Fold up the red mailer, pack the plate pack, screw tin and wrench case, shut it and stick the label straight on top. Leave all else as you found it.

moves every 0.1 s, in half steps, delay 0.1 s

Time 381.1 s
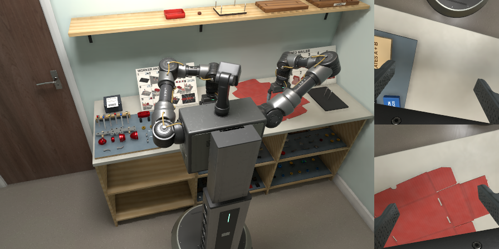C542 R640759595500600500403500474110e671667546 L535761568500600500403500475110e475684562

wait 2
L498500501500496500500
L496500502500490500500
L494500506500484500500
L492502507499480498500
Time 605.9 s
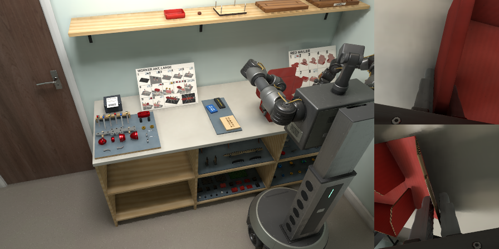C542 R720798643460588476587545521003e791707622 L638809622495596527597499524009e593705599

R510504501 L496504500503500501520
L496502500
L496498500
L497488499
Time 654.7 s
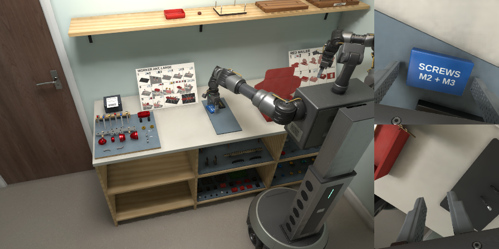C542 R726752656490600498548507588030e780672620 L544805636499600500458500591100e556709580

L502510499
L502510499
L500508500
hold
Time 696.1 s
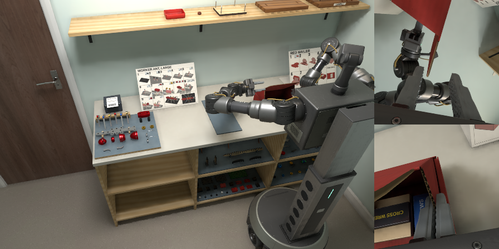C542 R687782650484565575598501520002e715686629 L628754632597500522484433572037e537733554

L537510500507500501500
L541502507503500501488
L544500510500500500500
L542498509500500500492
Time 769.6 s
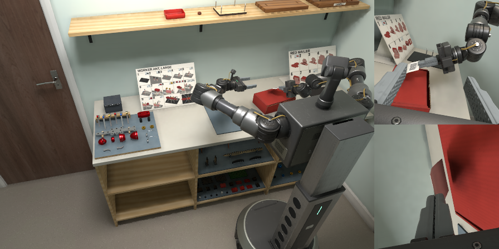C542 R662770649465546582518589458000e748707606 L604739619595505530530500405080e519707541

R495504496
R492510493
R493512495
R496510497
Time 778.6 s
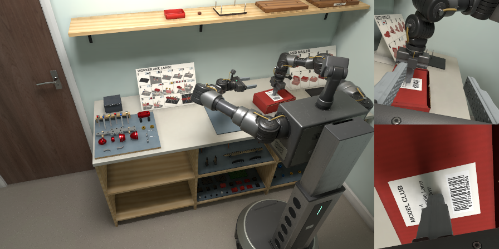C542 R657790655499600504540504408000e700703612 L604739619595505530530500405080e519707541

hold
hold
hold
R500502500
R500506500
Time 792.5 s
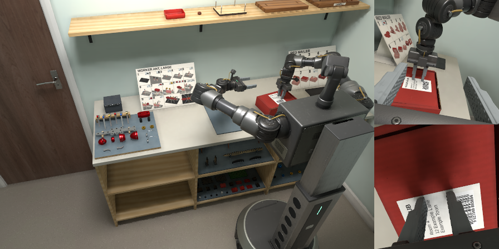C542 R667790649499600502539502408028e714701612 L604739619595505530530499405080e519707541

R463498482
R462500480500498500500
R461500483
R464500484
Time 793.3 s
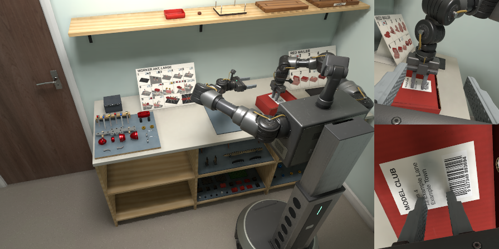C542 R655791643499600502540502408028e706702612 L604739619595505530530499405080e519707541

hold
R500500500
R500502500
R500506500
R500508500
R500512500
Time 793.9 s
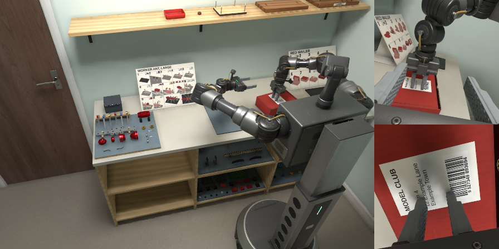C542 R655791644499600502540502408028e705702612 L604739619595505530530500405080e519707541

hold
hold
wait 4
R500504500
R502498499e497490499
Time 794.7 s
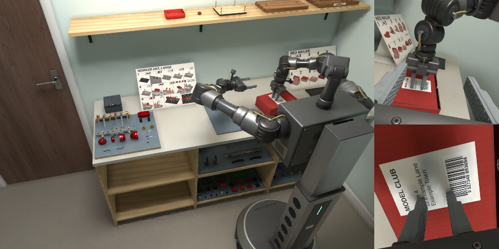C542 R655791643499600503540503408028e705702612 L604739619595505530530500405080e519707541

R502494499
R502490499500500500520e496480497
hold
hold
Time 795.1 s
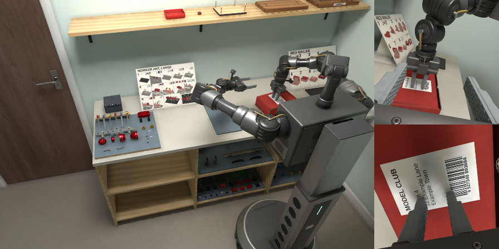C542 R655790644499600502540502408028e705700612 L604739619595505530530499405080e519707541

hold
hold
hold
R500500500500500500520
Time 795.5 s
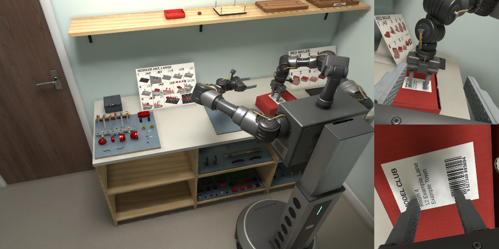C542 R655790643499600502540502408048e705699612 L604739619595505530530499405080e519707541

hold
hold
hold
R500500500500500500520
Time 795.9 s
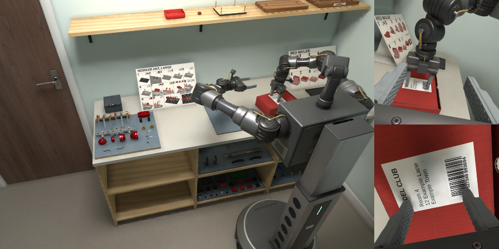C542 R655790644499600502540502408068e705699612 L604739619595505530530499405080e519707541

hold
R500502500
hold
hold
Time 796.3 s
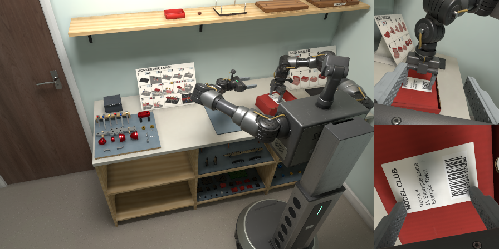C542 R655790644499600502540502408088e705699612 L604739619595505530530499405080e519707541

R500504500
R501508497
hold
hold
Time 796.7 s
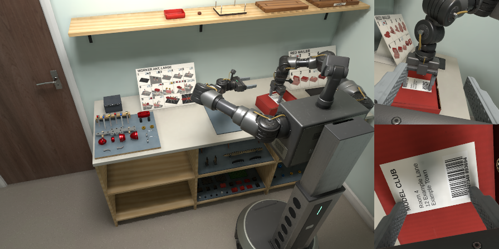C542 R655791643499600502540502408088e705700612 L604739619595505530530499405080e519707541

hold
R500504500
R500506500
R500508500
R500510500
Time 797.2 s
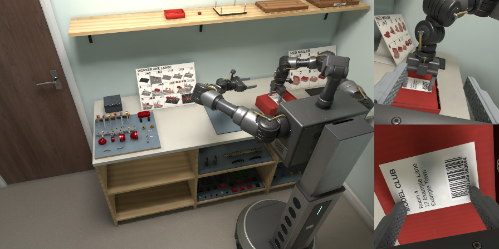C542 R655791643499600503540503408088e705700612 L604739619595505530530500405080e519707541

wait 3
R500512500
hold
hold
R500504500
R500494500498500501504
R503478501
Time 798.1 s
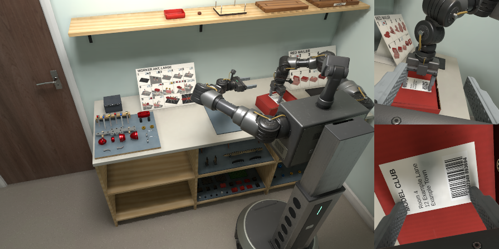C542 R655791643499600503540503408088e705700612 L604739619595505530530500405080e519707541

R505460502
R513452499
R521452500500500500504
R528454501e522458495
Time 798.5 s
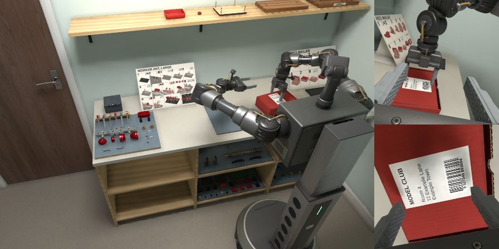C542 R658782644499600502540502408096e709694611 L604739619595505530530500405080e519707541

R530458501
R537460500e529458491
R544462501500500500504
R547460502
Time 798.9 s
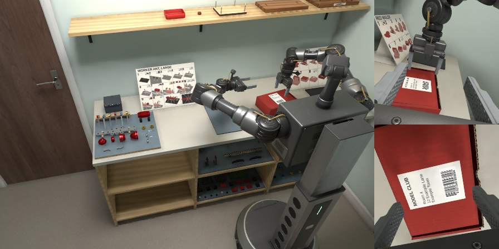C542 R664775644499600502540502408100e713688610 L604739619595505530530499405080e519707541

R548464503
R547464502
R544462501e533466486
R546460500
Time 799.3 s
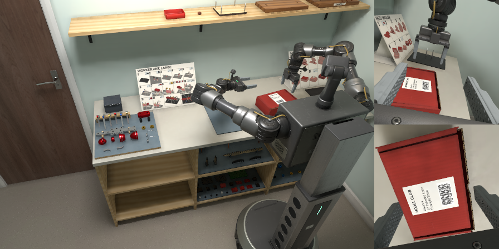C542 R674767644499600502540503408100e722682608 L604739619595505530530499405080e519707541

R546462500e532464483
R541466500
R535470501
R526480502
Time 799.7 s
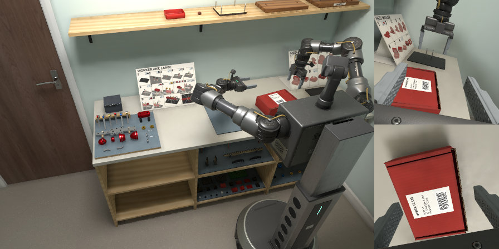C542 R683759644499600502540503408100e729675604 L604739619595505530530500405080e519707541

R519488501499500498500
R512494500
hold
hold
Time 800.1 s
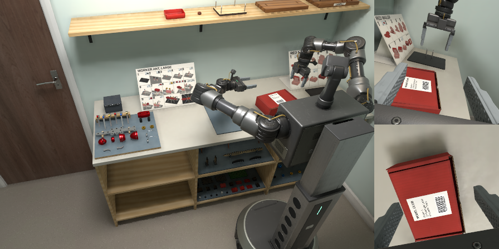C542 R686757645499600502540502408100e732673603 L604739619595505530530499405080e519707541

hold
hold
hold
hold
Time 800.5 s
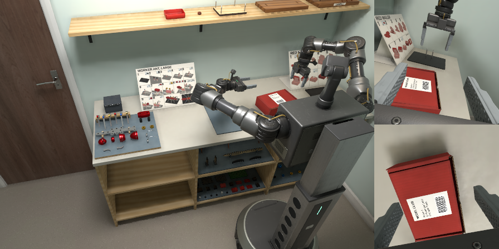C542 R686757645499600502540502408100e732673603 L604739619595505530530499405080e519707541

hold
hold
hold
hold
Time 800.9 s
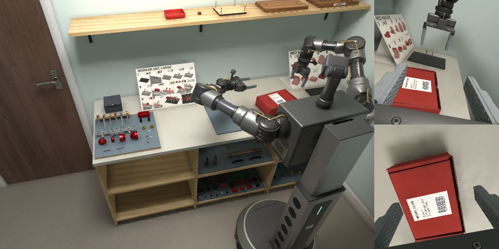C542 R686757645499600502540502408100e732673603 L604739619595505530530499405080e519707541

done
